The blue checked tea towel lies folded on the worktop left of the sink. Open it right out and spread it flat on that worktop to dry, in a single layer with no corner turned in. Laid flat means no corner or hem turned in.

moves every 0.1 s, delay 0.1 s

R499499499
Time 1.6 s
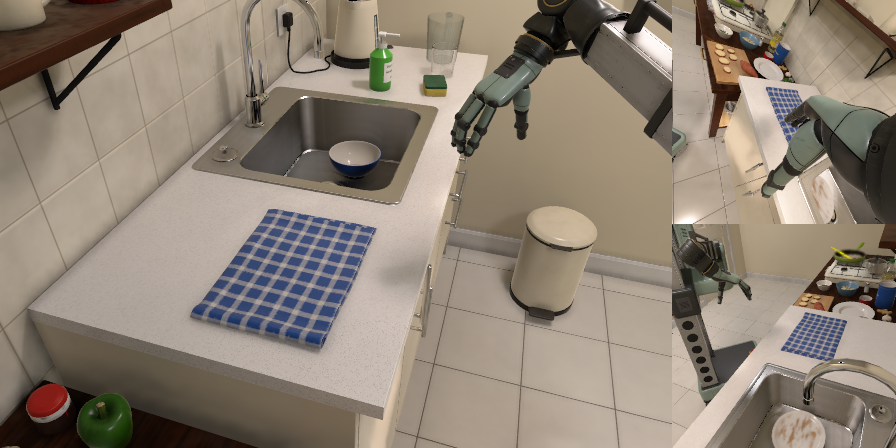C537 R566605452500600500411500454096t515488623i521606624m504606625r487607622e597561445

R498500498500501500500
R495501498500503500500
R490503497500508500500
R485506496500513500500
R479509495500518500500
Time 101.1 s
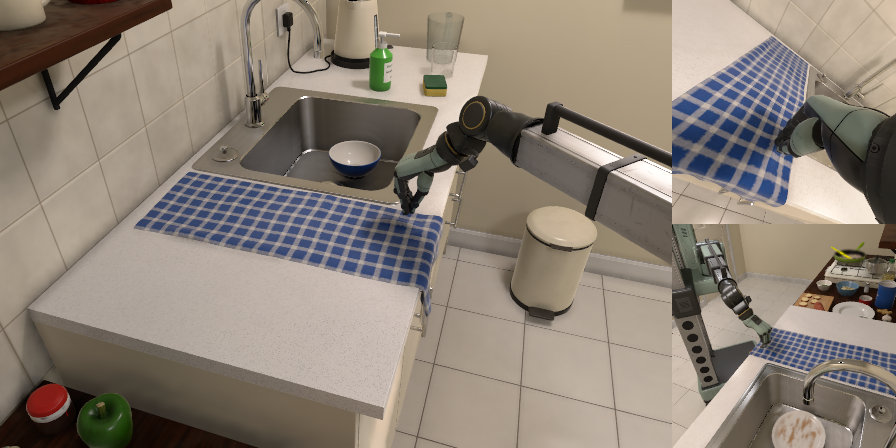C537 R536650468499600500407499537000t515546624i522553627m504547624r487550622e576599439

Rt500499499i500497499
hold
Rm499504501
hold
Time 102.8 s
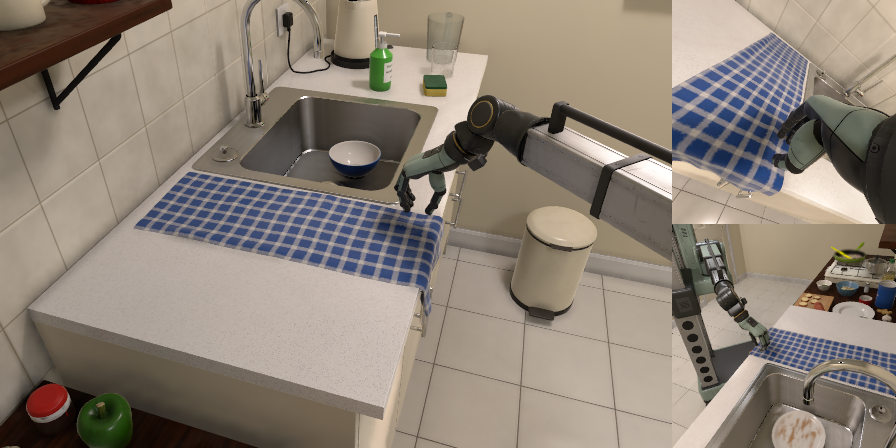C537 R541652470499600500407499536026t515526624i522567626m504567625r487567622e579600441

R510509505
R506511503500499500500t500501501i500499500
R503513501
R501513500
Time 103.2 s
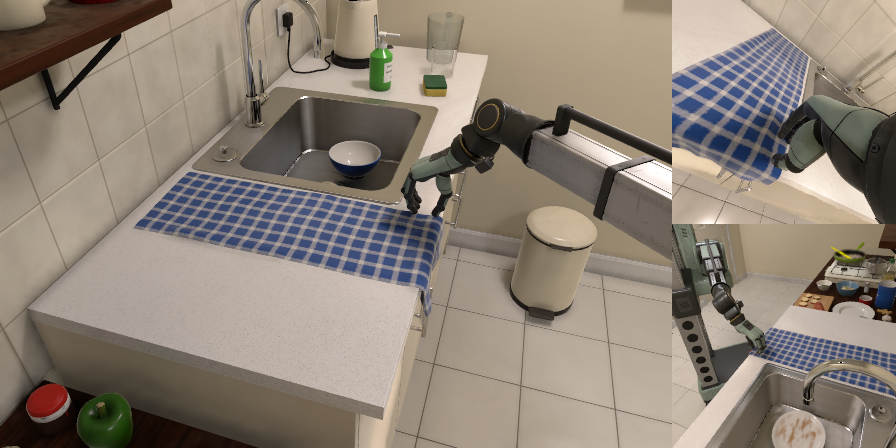C537 R545655472500600500407500535026t515526624i521567626m504567625r487568622e582602443

R500512499
R499509499
R499505499
hold
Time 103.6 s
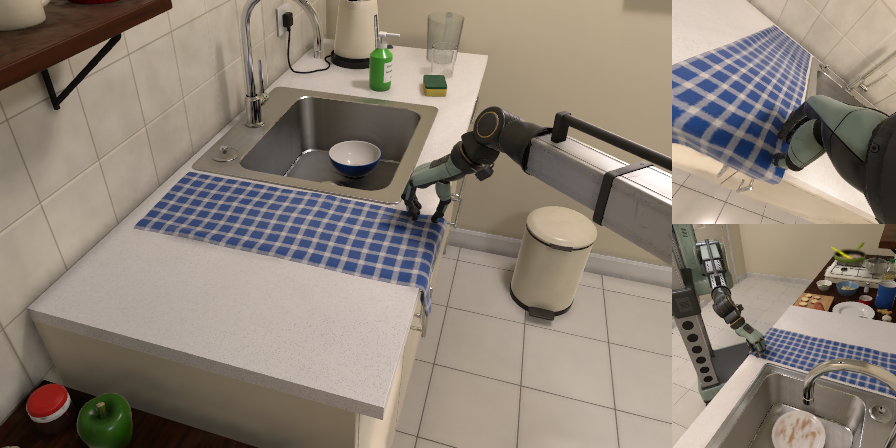C537 R545658472499600500406499535025t515527625i521566626m504567625r487568622e583605443

Ri499500500
hold
Rt500500499
hold
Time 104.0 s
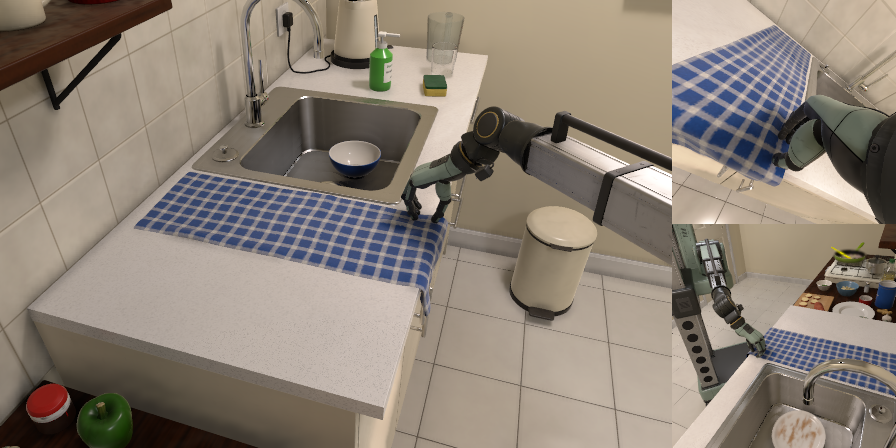C537 R545658472500600500406500535024t515527625i521566626m504567625r487568622e583606443

Rm501500500
hold
hold
hold
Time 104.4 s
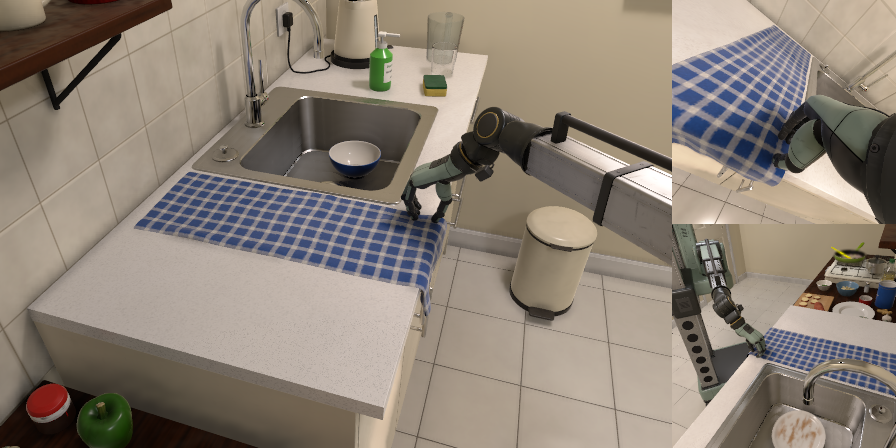C537 R545658472499600500406499535025t515527624i521566625m504567625r487568622e583606443

hold
Ri501501499
hold
Rt500499501m499500500
Rt500503500i500498500m499499500r500496500
Rt501510498i499494499m500497499r500494500
Rt502517495i499490498m500495498
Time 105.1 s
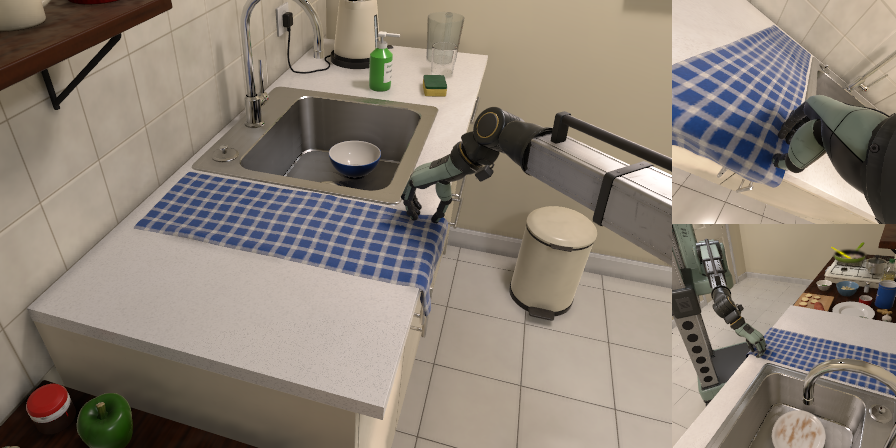C537 R545658472499600500406499535025t515527624i521567625m504566625r487567622e583606443

Rt501515496m500496499
Rt500506499i500497500m500498500r500498500
Rt500497501i500500501m500500501r500498500
Rt500496502r500497500
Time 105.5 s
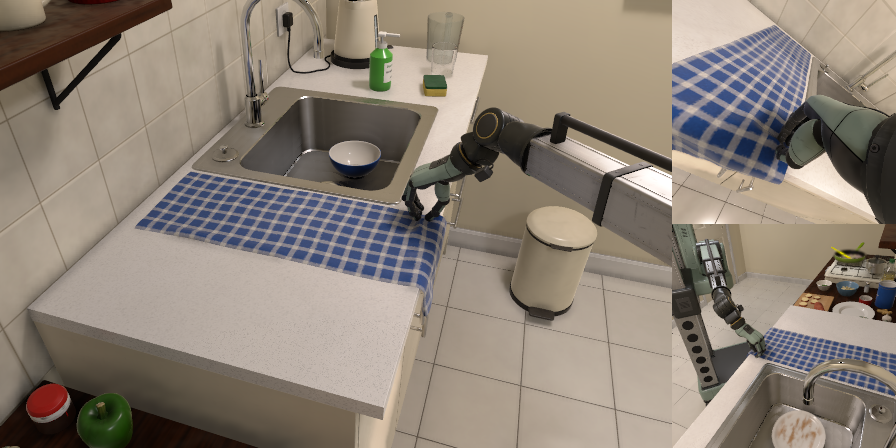C537 R545659472499600500406499535006t516540621i521560623m504562624r487562622e583606443

Rt500496502
Rr500498500
Rt500497501m500500501r500498500
Rm500499501
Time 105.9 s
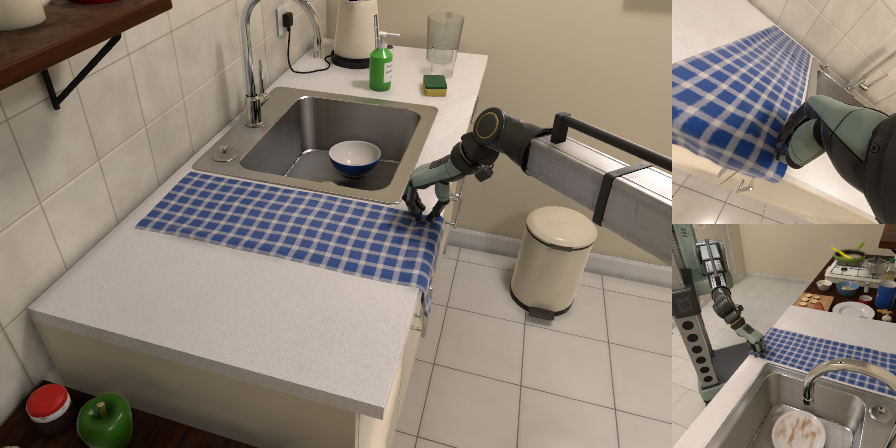C537 R545658472499600500406499535009t516536623i521560624m504562624r487559622e583606443

Ri500501501
Rt499496501
Rr500499500
hold
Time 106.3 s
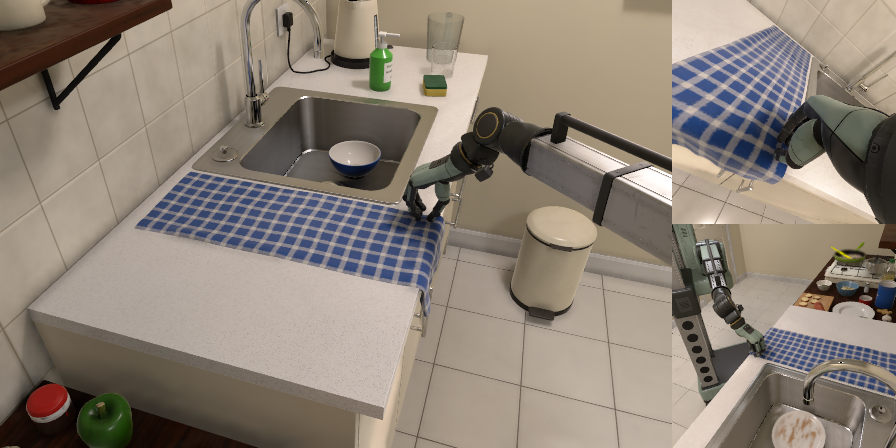C537 R545658472499600500406499535010t516535623i521559625m504561625r487557622e583606443

hold
hold
hold
hold
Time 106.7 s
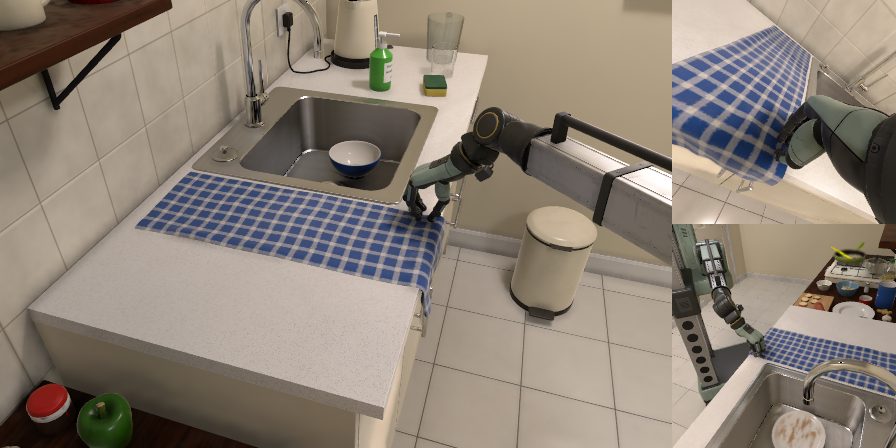C537 R545658472499600500406499535011t515534623i521559625m504561625r487556622e583606443

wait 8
R500499499
R500497499
R500493499
R500489499
R499488499r500499500
R499490499t500496500i500504500m500504500r500508500
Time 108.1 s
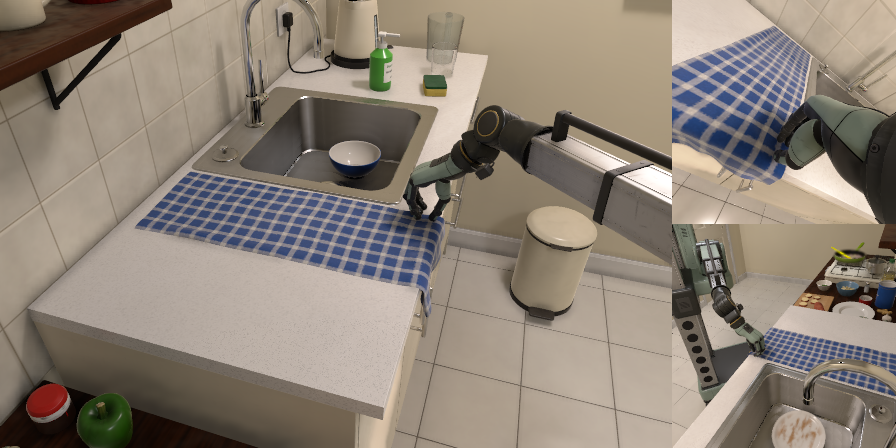C537 R545657472499600500406499535014t515532624i521560625m504561625r487556622e583605443

R499493499t500495500i500506500m500506500r500511500
Rm500505500r501508499
Rr500505500
Rr500502500
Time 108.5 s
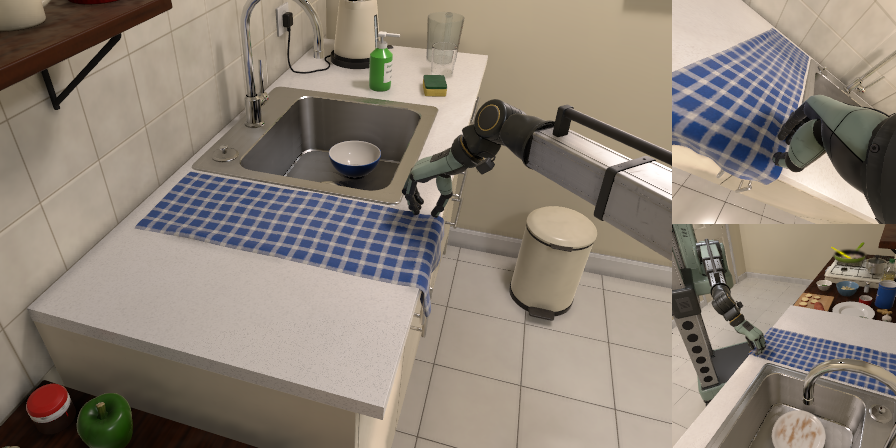C537 R545655472499600500406499535023t515528624i521565625m504566625r487565622e583603443

hold
hold
hold
R499501499
R499504499
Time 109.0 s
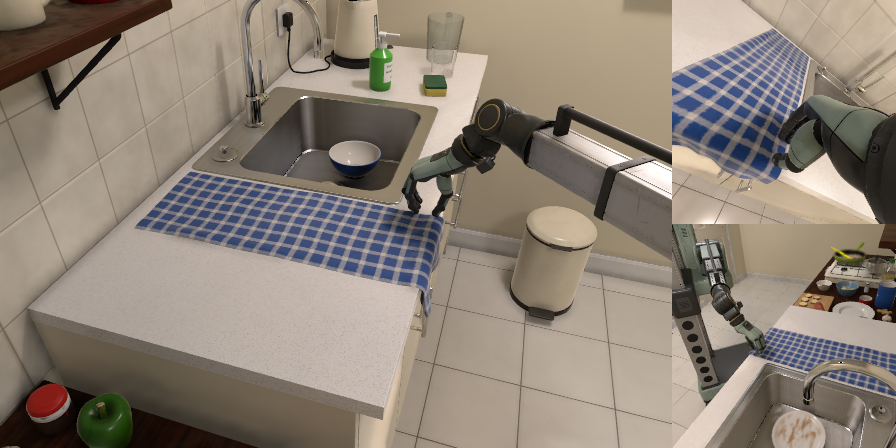C537 R545654472499600500406499535024t515527624i521566625m504567625r487567622e583602443

R499507498
R499509498
R499509498
R499508498
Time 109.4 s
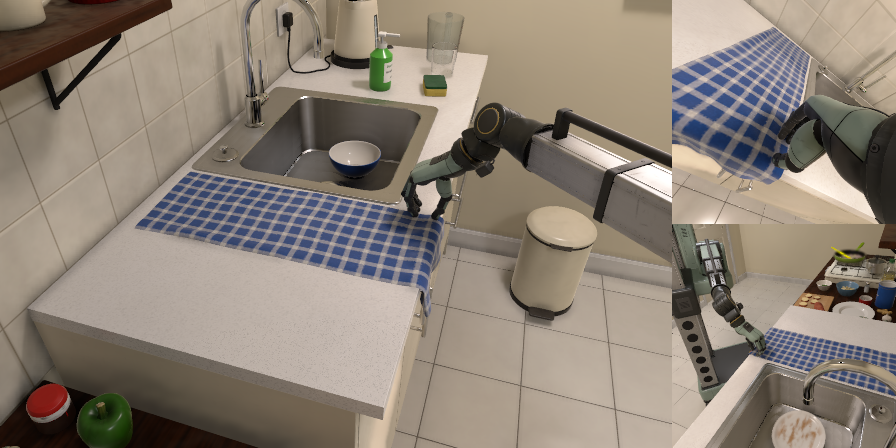C537 R545657472499600500406499535024t515527624i521566625m504567625r487567622e583604443

hold
R500502499
hold
hold
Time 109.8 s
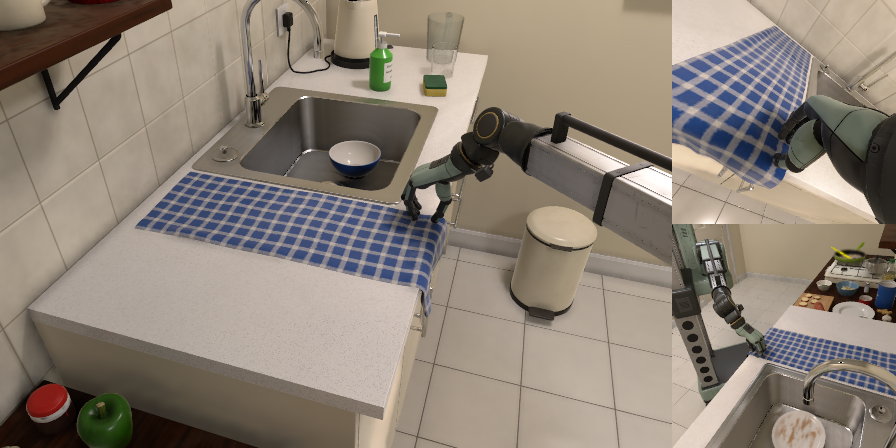C537 R545658472499600500406499535024t515527624i521566625m504566625r487567622e583606443

hold
Rt500499501
Rr500499500
R499501499t500503500i500497500m500496500r500495500
Rt500505500i500496500
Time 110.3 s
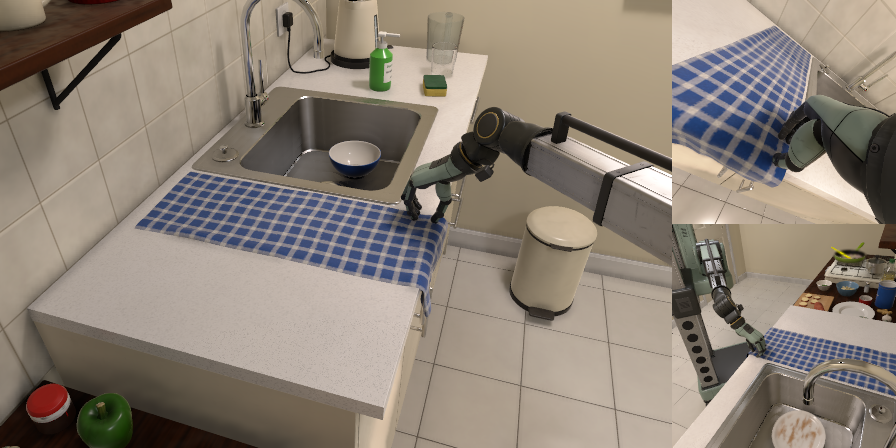C537 R545658472499600500406499535024t515528624i521566625m504567625r487567622e583606443

Ri500496500m500495500r500494500
Rt500504500i500496500m500495500r500494500
Rt500505500i500495500m500495500r500494500
Rt500505500i500495500m500495500r500494500
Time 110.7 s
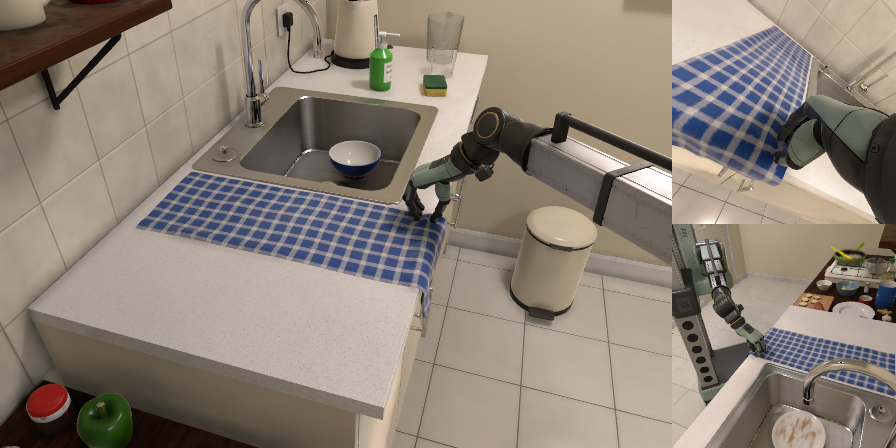C537 R545658472499600500406499535017t515531625i521562625m504562625r487560622e583606443

Rt500506500i500495500m500495500r500494500
Ri500495500m500495500r500494500
Rt500502499i500495500m500495500r500494500
R498502500i500494500m500494500r500494500
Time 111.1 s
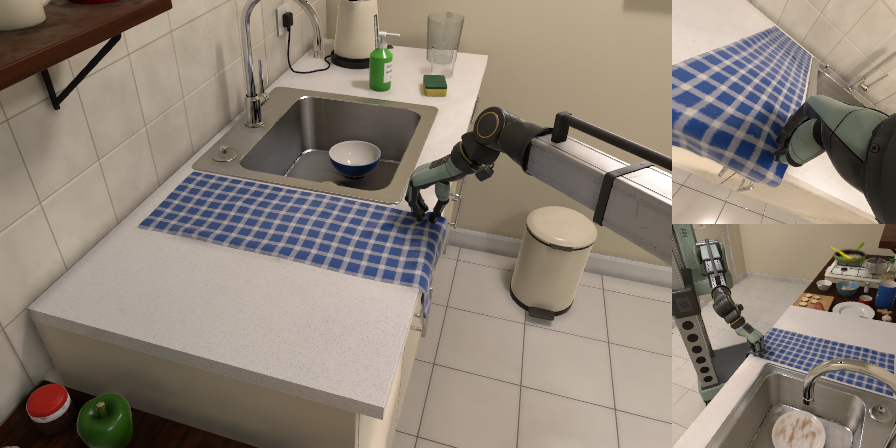C537 R545658472500600500406500535009t514533625i521557626m504556626r487553622e583605443

Ri500493500m500494500
Ri500493498m500494499
Rt501506499i500496499m500498499
Rt502521494i499490496m501495497
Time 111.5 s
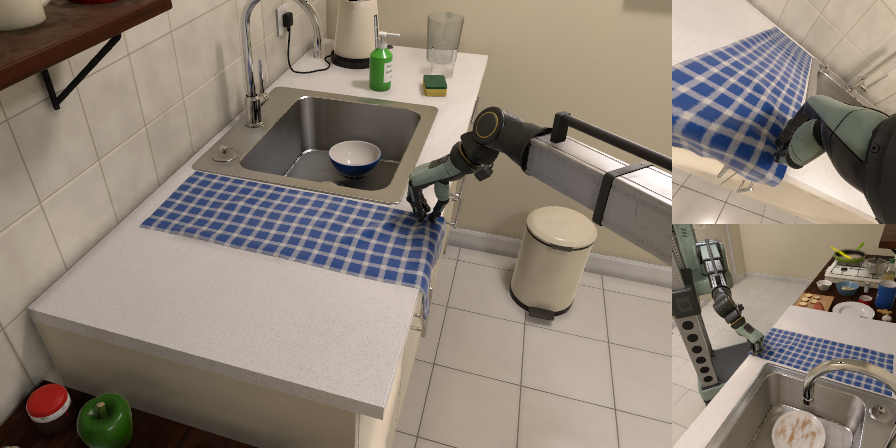C537 R544658472499600500406499535005t514531625i521551626m504551626r487547622e583605443

Rt504533487i498485493m501492495
Rt505538482i498479489m501490494
hold
R499502500i496481491
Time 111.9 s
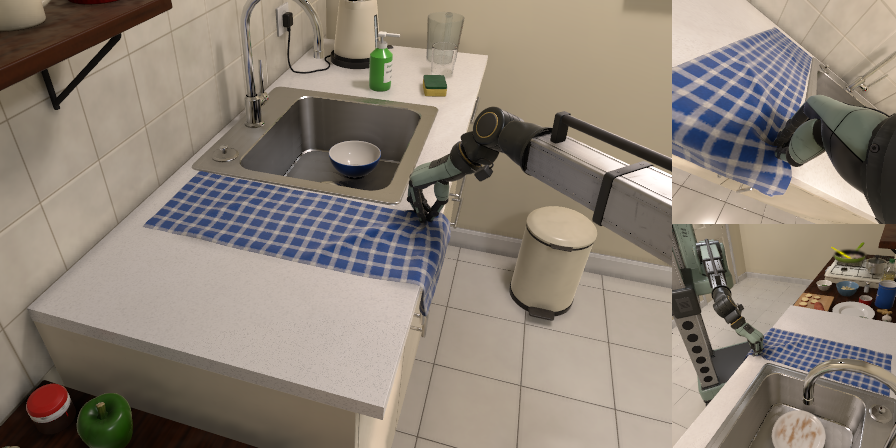C537 R545658472499600500406499535000t515538624i523549625m504549625r487547622e583605443

Rt505532484i497480490
hold
R498502500i498480490m501490495
hold
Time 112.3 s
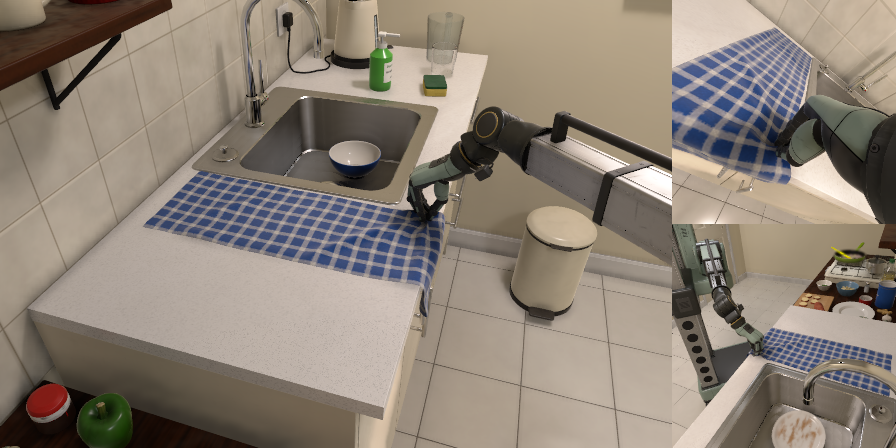C537 R544658472499600500406499535000t514538623i521549625m504550625r487547622e583605443

Rt505532484
R498502500500500501500
hold
hold
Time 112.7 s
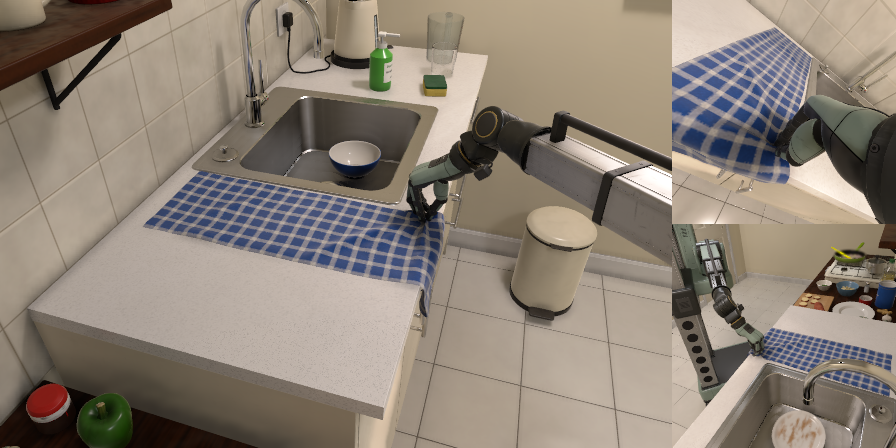C537 R544658472499600500406499535000t515539623i521549625m508550625r487547622e582605443

R498502500
R497502500
hold
R497502500501500500500
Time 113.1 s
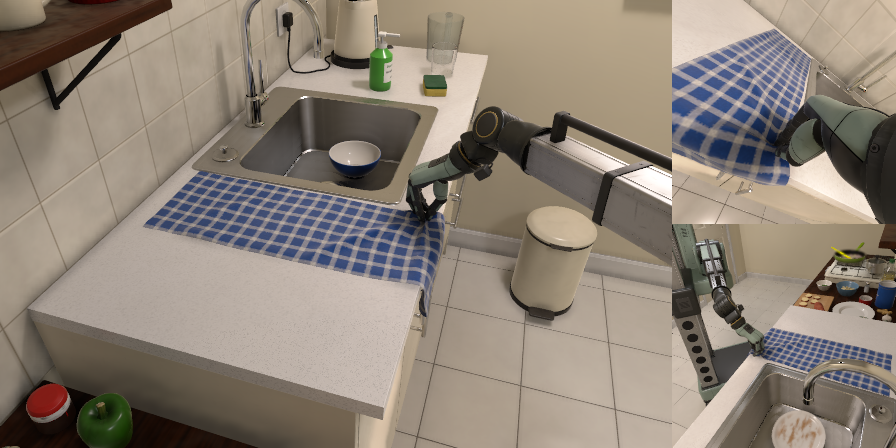C537 R544658472498600500406498535000t515539623i521549625m508550625r487547622e582606443

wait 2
R498502500
hold
R497502500
hold
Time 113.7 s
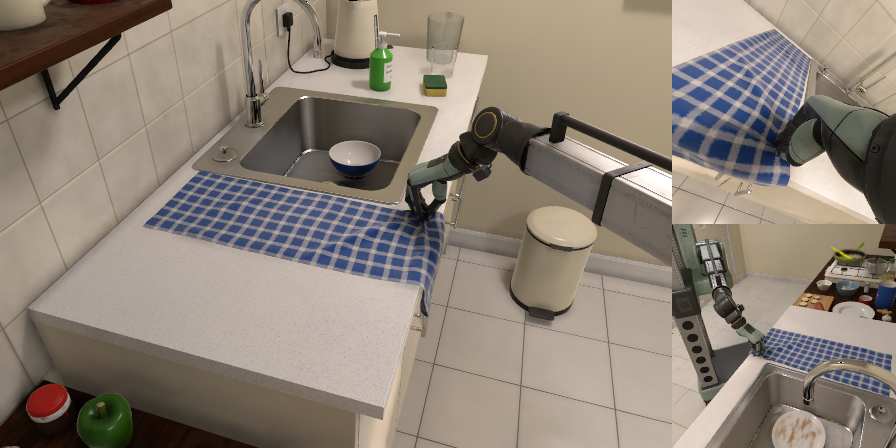C537 R543658472498600501406498535000t515539623i521549625m508550625r487547622e582606443

R497501499
R497498498
R495493497
R492487495
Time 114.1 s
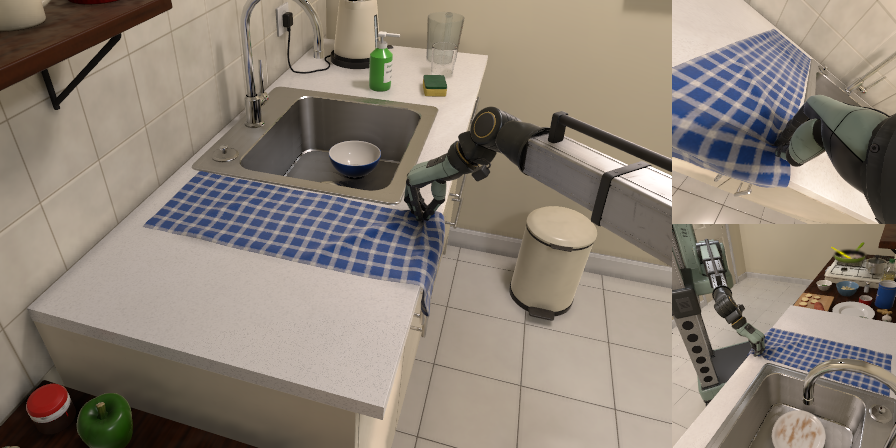C537 R543658472498600501406498535000t515539623i521549625m508550625r487547622e582606443

R488481491500501500500
R484478487
R481480483500502500500
R478483480500503500500
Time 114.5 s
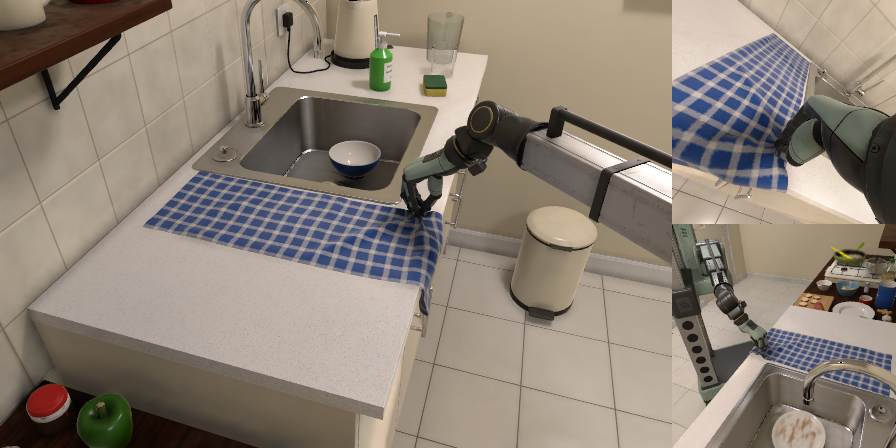C537 R541654471498600501407498536000t515539623i521549625m508550625r487547622e579602441

R478487479
R478490479500503500500
R483492483
R487494486500502500500
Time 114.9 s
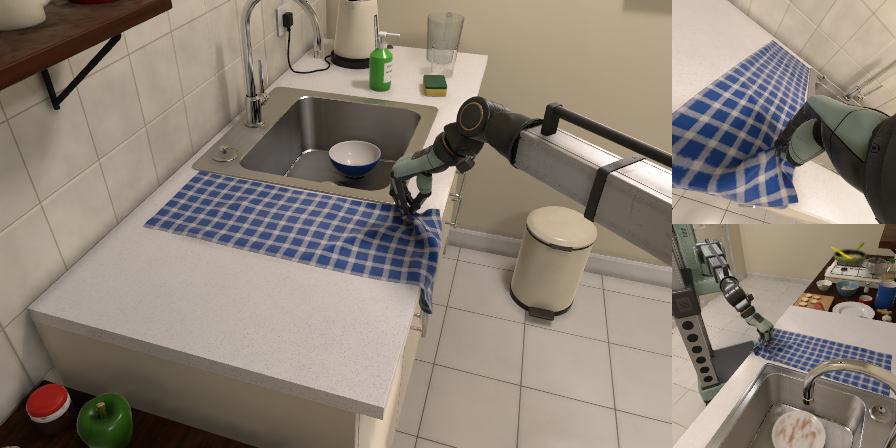C537 R534649465499600501408498538000t515539623i521549625m508550625r487547622e574598435

R492496491
hold
hold
hold
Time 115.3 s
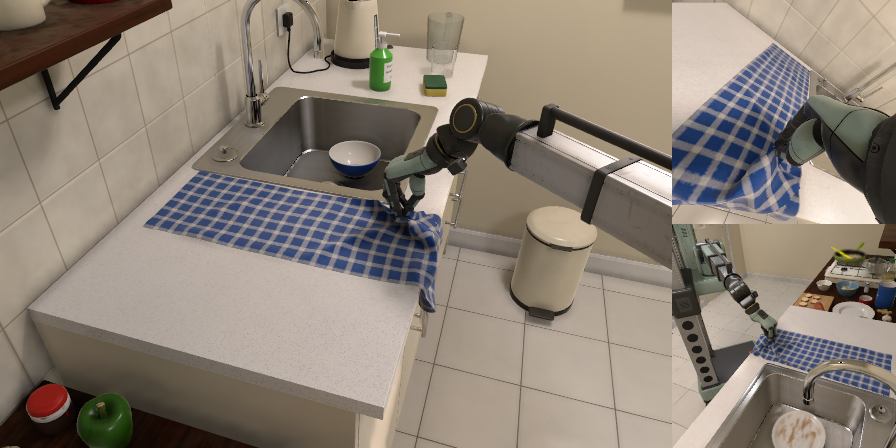C537 R531648461499600501408498540000t515539623i521549625m508550625r487547622e571597432

hold
hold
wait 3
R496499496500501500500
R492499492
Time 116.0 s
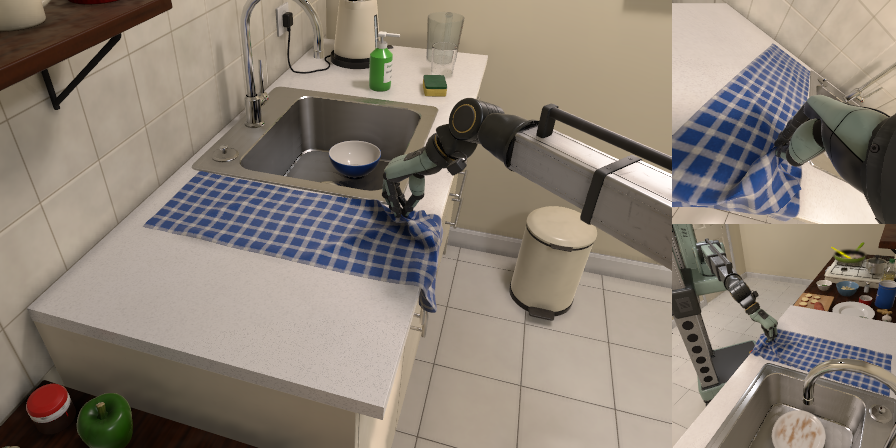C537 R531648461499600501408498540000t515539623i521549625m508550625r487547622e571597432

R485499484500503500500
R478499477500504500500
R471499469500505500500
R465499463500506500500
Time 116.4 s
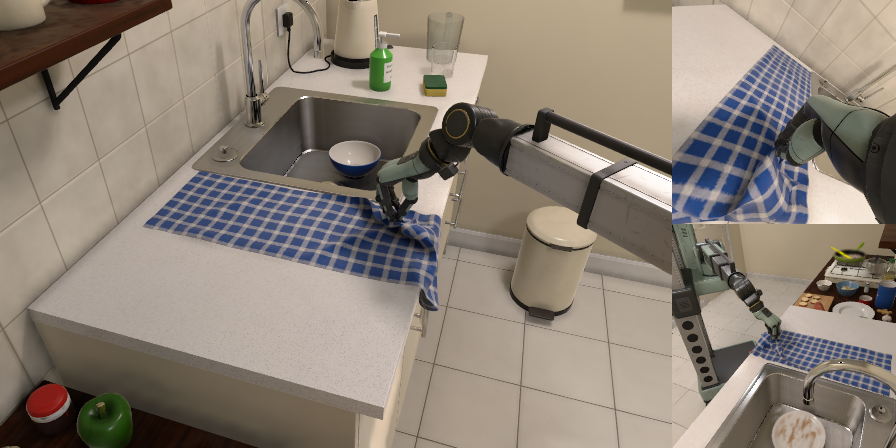C537 R526648457499600501410498543000t515539623i521549625m508550625r487547622e568597428

R462498460500507500500
R461498458500507500500
R462498457500507500500
R463499456500506501500
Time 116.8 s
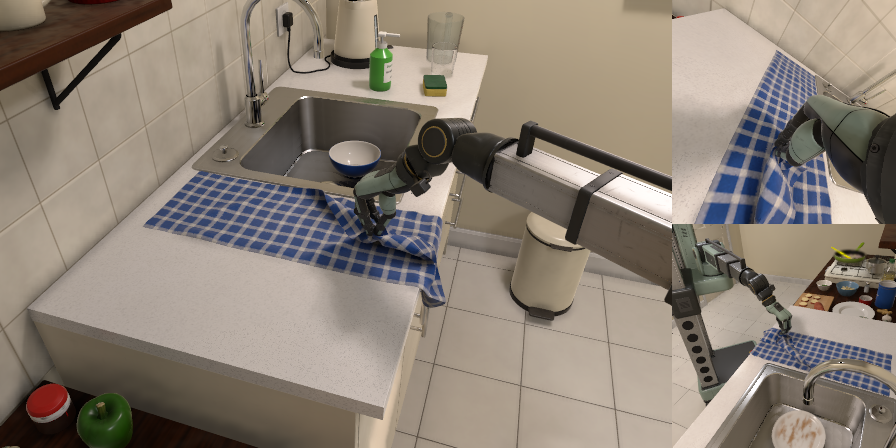C537 R515647445499600501413499549000t515539623i521549625m508550625r487547622e559597417

R467499454500506501500
R471500452500506501500
R476501449500506500500
R480501447500505500500
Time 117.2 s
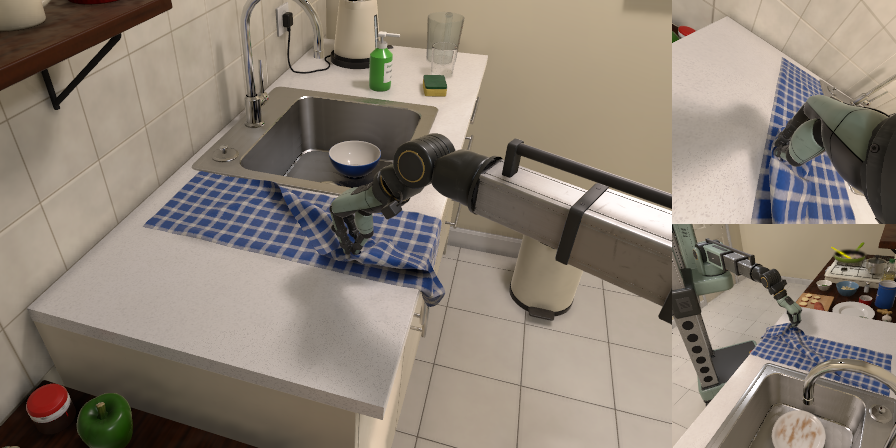C537 R505647431498600501416498555000t515539623i521549625m508550625r487547622e550597404

R483502446500505500500
R485503446500504500500
R488506446500504500500
R490509446
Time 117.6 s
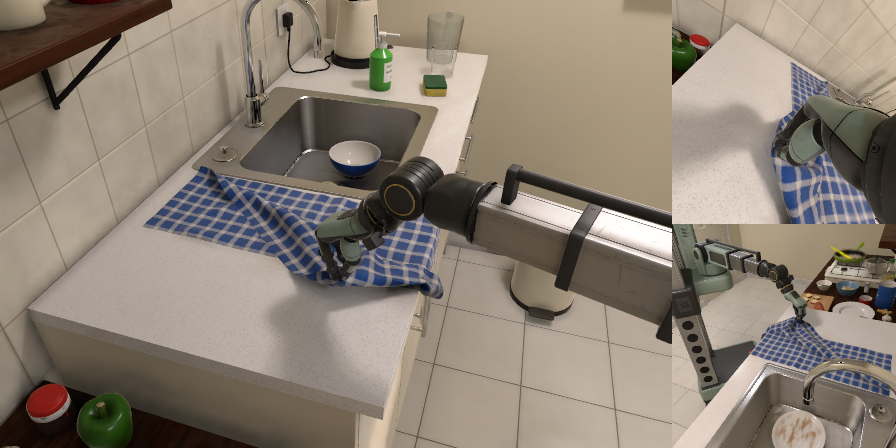C537 R500648415499600501419498559000t515539623i521549625m508550625r487547622e546597388

R493512446500501500500
R496515446500499500500
R498516450
R499515456500498500500
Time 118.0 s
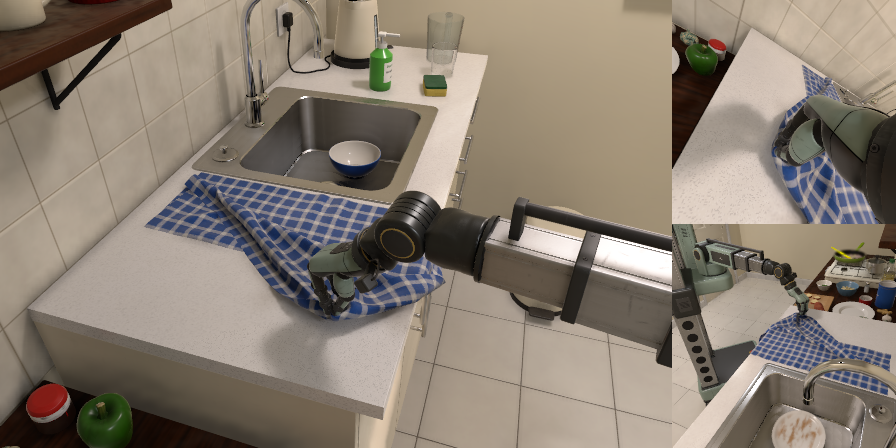C537 R498652399499600501420498560000t515539623i521549625m508550625r487547622e545600374

R499512466
R499509475
hold
hold
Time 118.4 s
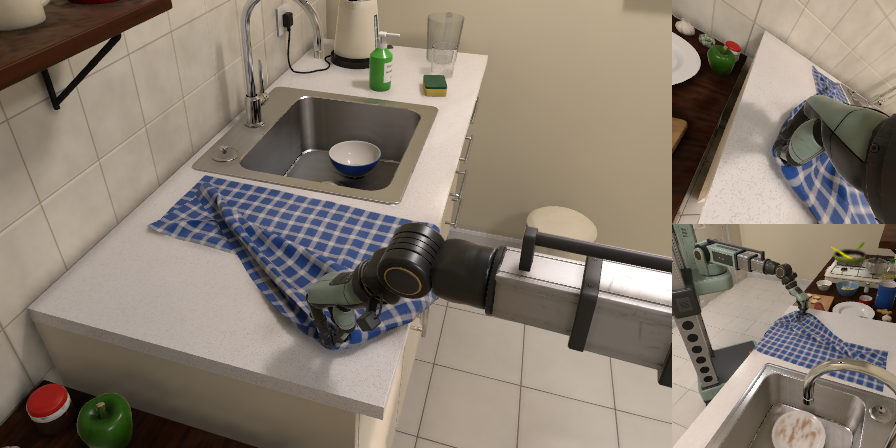C537 R498656388499600502419498559000t515539623i521549625m508550625r487547622e546604364

hold
R500500498
hold
hold
